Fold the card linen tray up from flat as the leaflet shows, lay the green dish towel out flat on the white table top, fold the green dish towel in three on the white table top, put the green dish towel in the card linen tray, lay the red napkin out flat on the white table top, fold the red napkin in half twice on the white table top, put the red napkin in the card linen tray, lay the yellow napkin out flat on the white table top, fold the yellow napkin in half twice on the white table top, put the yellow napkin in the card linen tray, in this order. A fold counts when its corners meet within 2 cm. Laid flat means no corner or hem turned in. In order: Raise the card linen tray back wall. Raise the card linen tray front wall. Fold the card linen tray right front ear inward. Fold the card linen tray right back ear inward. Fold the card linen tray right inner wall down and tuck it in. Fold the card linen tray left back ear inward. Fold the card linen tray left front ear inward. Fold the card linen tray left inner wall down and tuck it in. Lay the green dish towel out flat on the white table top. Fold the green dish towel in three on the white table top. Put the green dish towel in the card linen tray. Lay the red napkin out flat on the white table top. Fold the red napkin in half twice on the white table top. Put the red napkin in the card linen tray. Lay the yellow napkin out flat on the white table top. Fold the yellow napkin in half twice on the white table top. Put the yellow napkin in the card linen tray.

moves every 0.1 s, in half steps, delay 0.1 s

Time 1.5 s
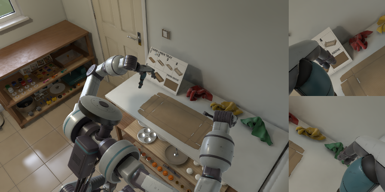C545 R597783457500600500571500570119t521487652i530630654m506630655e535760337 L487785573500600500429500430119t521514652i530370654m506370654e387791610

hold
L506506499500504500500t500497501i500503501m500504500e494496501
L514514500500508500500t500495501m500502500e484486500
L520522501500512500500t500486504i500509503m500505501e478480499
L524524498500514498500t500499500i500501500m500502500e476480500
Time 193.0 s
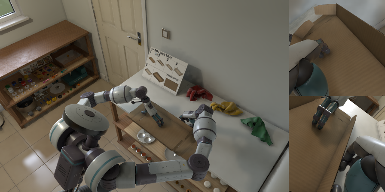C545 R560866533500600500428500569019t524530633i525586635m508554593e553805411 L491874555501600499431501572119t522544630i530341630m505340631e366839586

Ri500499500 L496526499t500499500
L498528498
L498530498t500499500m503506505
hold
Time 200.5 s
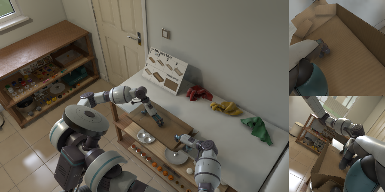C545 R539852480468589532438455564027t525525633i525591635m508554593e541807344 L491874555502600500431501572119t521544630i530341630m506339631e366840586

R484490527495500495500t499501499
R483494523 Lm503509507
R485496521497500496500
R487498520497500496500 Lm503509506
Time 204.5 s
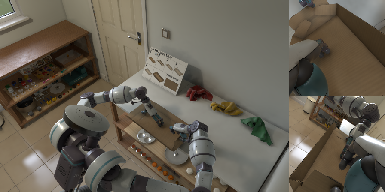C545 R537850495490599510430486570027t524525634i525591635m508554593e549802364 L491874555502600500431502572119t522545630i530341630m506339631e366840586

R529506504497500496500
R527508506t500500499
R524506509497500496500
R521508507
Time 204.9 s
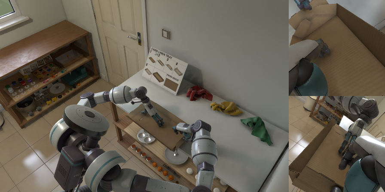C545 R542851495492599509430488571027t524525633i525591635m508554593e549802365 L491874555502600500431502572119t522545630i530341630m506339631e366840586

R515506506498500498500
Rt500501500
R502502502
hold
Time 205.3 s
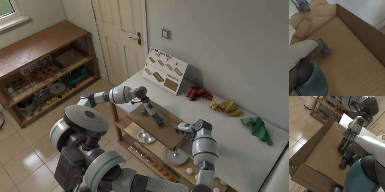C545 R544851496493599507430490571026t524526633i525591635m508554593e550803367 L491874555502600500431502572119t522545630i530341630m506339631e366840586

Rt500500501i500501501
Rt500498503i500505507m500500505 Lt500495503
Rt501488514i500516516m499504524
Rt500477519i502529518m498531550
Rt493467514i504528511m498559552
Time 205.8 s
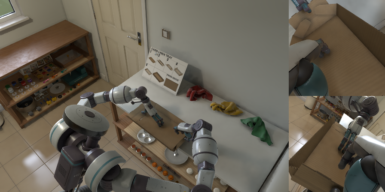C545 R544851496493599507430490571033t524522638i524598643m508554601e550803367 L491874555502600500431501572119t521544630i530341630m506339631e366840586

Rt495473505i505521502m499569534 Lt500496503
Rt499485500i504509499m500540513
Rt502494499m500521501
Rm500509500
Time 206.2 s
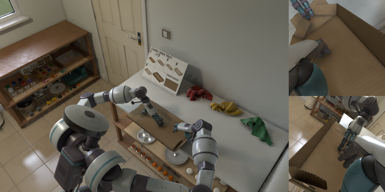C545 R544851496493599507430490571117t520488652i529629654m506622655e550803367 L491874555502600500431501572119t521545630i530341630m506339631e366840586

hold
hold
R503496506498500500500t500502501i500498501m500498500
R503490508498500498500t500505502m500498500
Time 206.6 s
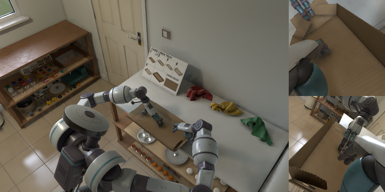C545 R544851496493599507430490571119t522486652i530630654m506630655e550803367 L491874555502600500431502572119t521545630i530341630m506339631e366840586

R501486508498500498500i500496501m500495500
R499488508498500498500t500502501m499500500
R500488510495500497500t500506501i500493501m500497500e502486510
R498490512495500497500t500507502i500493501m500497500e504484516
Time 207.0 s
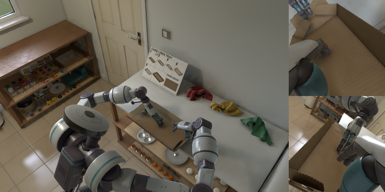C545 R544848497494600506430491571115t522490653i530625655m506627655e550802368 L491874555502600500431502572119t521545630i530341630m506340631e366840586

R496492515495500497500t500508502
R494498515495500497500t500507502i500497501m500497500
R496492517497500496500t500506501i500497500m500498500 Lt501495504
R496494515498500498500t500505501i500497500m500498500
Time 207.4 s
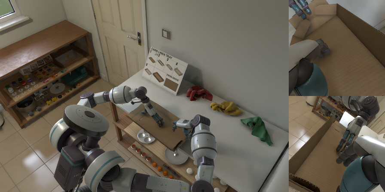C545 R543846499497600503430496571103t522497655i530619656m506624655e551799371 L491874555502600499431502572119t521545630i530341630m506340631e366840586

R494496513498500498500t499505501i500497500m500498500
R494498515495500497500t500505500i500497500m500497500
R494500515495500497500t500506500i500496500m500497500
R496500515t500506500i500496500m500497500 Lm502511506
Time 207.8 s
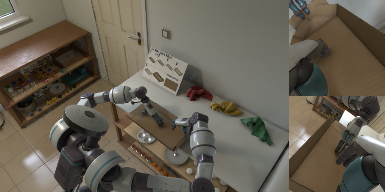C545 R542845501499600501430498571095t522503656i530615656m506621655e552798374 L491874555502600499431502572119t521545630i530341630m506340631e365840586

Rt500507500i500496500m500496500
R501502504t500508500i500495500m500496500
Rt500508500i500495500m500496500
Rt500508499i500494500m500496500 Lm503510506
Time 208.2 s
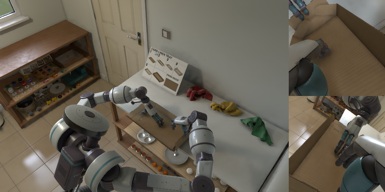C545 R541844502500600500430500571083t522510656i530609656m506616655e552798376 L491874555502600500431502572119t521545630i530341630m506340631e366840586

Rt500508499i500494500m500495500 Lt501494504
Rt500509498i500494499m500495499
Rt500511498i500492499m500492499
Rt500514497i500488498m500489499
